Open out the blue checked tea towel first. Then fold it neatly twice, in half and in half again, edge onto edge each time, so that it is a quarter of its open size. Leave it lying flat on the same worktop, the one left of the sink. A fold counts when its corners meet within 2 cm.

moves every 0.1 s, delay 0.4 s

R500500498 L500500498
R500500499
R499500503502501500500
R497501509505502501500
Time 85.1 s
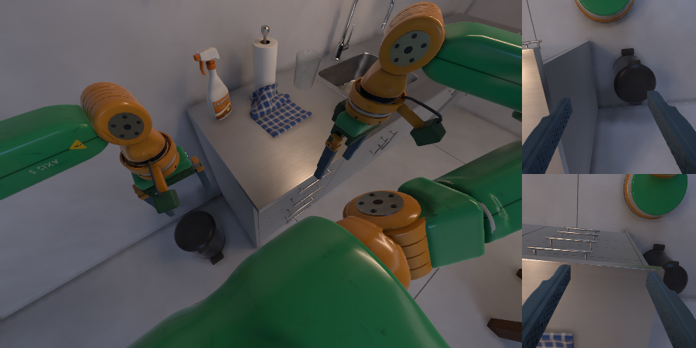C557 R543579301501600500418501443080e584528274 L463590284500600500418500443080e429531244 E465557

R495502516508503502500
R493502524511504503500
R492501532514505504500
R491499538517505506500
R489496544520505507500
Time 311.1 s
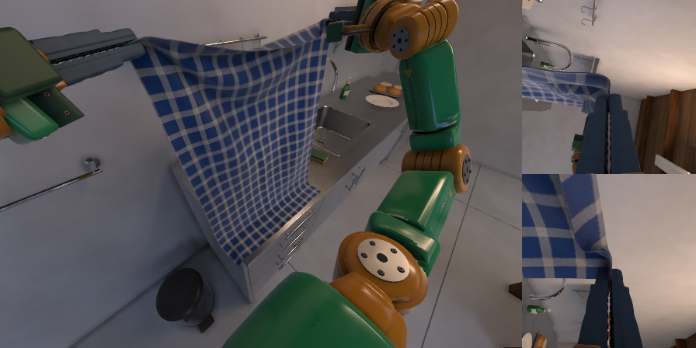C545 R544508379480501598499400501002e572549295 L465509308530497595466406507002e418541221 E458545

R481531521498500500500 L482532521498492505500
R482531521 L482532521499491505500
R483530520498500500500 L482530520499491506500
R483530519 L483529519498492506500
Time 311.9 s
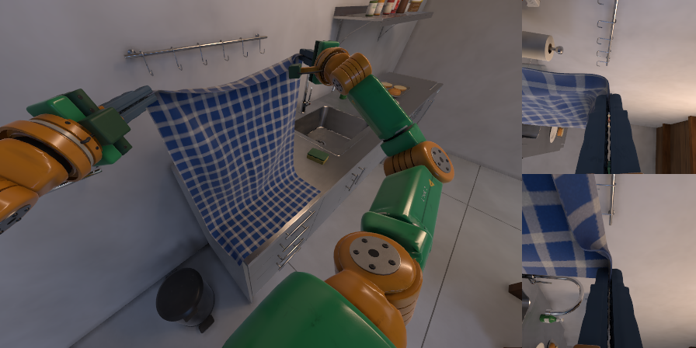C545 R532529395481505598499400505002e569551298 L452530324512502599477403505002e419551225 E458545

R485529517498500500500 L485529518498493505500
R486529516 L485528517498494504500
R486528515498501500500 L485529516498495504500
R486529515 L486529515498496503500
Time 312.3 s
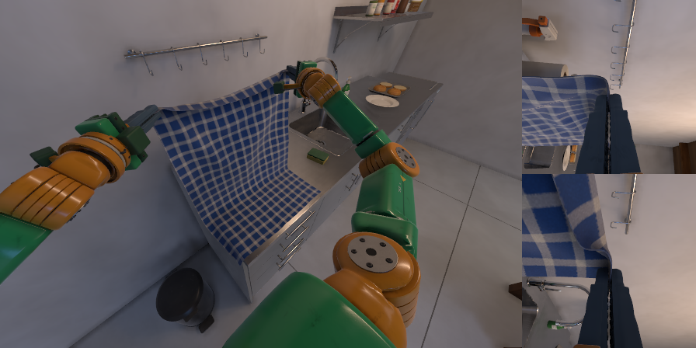C545 R526540403480507598498400507002e561556304 L446541332502505600484401505002e423556230 E458545

R488529511498501499500 L489529511498496502500
R492529507498501499500 L492529507497497502500
R499529500497501499500 L498529501497499502500
R504531495495500499500 L503530495497501502500
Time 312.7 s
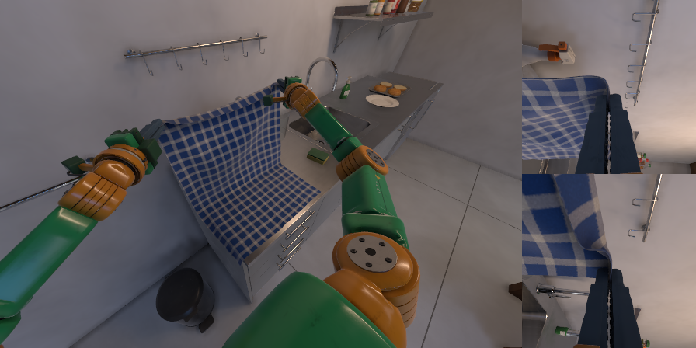C545 R519554412481510598498400510002e552561308 L439555341492508599490401507002e427561234 E458545

R508531490494500499500 L508530490497502502500
R510530487493499499500 L510530488496502501500
R511531485493499499500 L511531487496502501500
R512531485493499499500 L512531486496503501500
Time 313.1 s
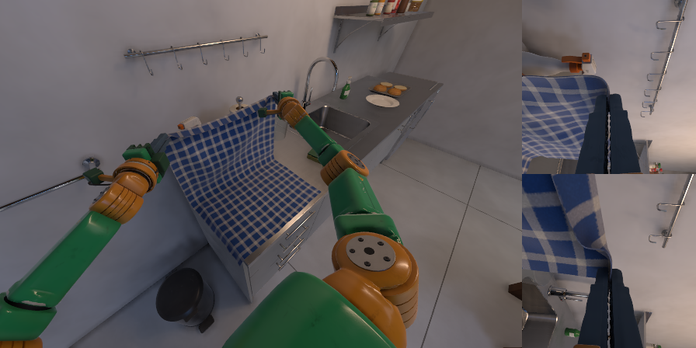C545 R517566415482513597497401513002e546565309 L437567344489511599493401511002e431567235 E458545

R513531483494499499500 L513530484495503501500
R515531481494498499500 L514530482495502501500
R517532479494498499500 L517531480495502501500
R520532477494498499500 L519531478495503501500
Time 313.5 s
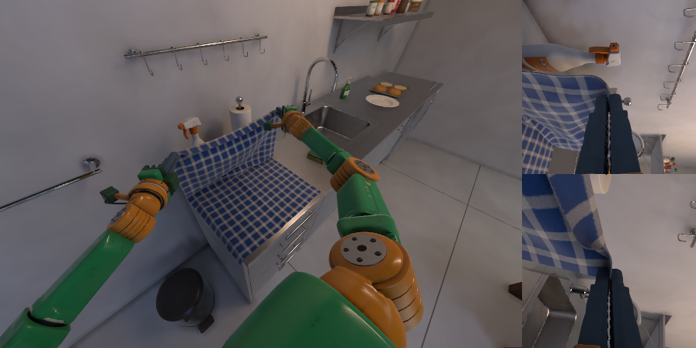C545 R521579412481522596495402521002e551567307 L441580341491516598495401516002e431574233 E458545

R522531475495498499500 L521530477495503501500
R523531474495498499500 L520529477495503501500
R523529474495498499500 L520528477495503501500
R524527475496498498500 L520528476495503501500
